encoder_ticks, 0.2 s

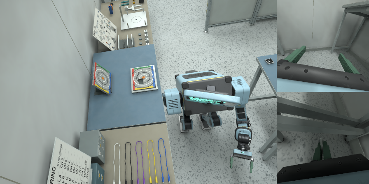R joints 1 15 21 89 -17 -2 9, 268 -539 160, 66 -37 -65, 4 -86 52, 5. L joints 64 13 -17 125 12 -57 5, 673 135 598, 92 -34 -20, -36 -93 -7, 110. Torso joints 15. Base. Camera 1054 -356 2158, -59 -8 -80, 6 99 -15
2054,2219,2284,3060,1849,2024,2154,5,2776,2198,1849,3474,2180,1394,2109,110,15,0,0,2048

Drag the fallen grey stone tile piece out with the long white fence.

2037,2202,2268,3096,1850,2011,2152,0,2776,2198,1849,3474,2180,1394,2109,110,15,0,0,2048
